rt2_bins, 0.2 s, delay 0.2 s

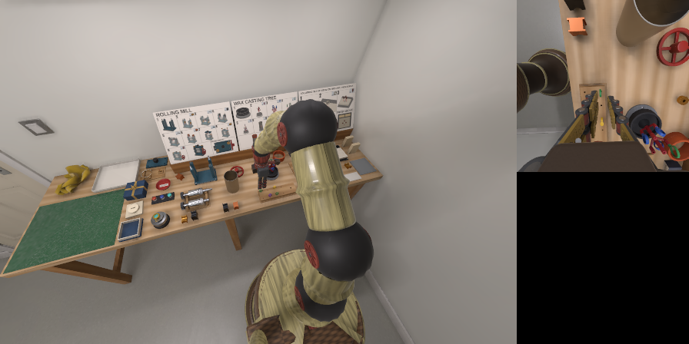R 562 -10 95, 0 -1 -100, 100 -3 0, 20. Camera 49 169 890, 59 -19 -79, -30 -95 0

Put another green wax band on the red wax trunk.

0 128 128 128 128 128 128 217
